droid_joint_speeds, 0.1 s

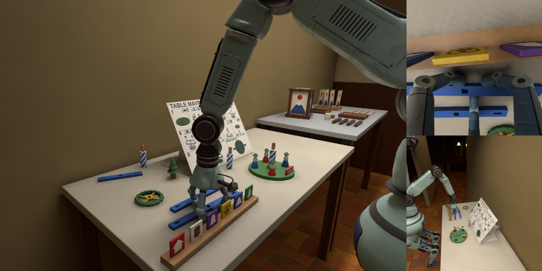R joints -19 39 113 -11 18 -28, 391 147 -1, 1 0 -100, 54 84 0, 31, tips 0 -25 132, 19 10 132, -21 12 132. Torso joints 224. Base. Camera -11 609 393, 65 -72 -26, -74 -68 2

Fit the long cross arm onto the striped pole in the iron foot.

[0.00, -0.06, 0.04, 0.01, 0.02, -0.01, 0.90, 0.000, 0.000, 0.000, 0.000, 0.000, 0.000, 0.010, -0.006, 0.000, 0.000, 0.000, 0.000, 0.00]
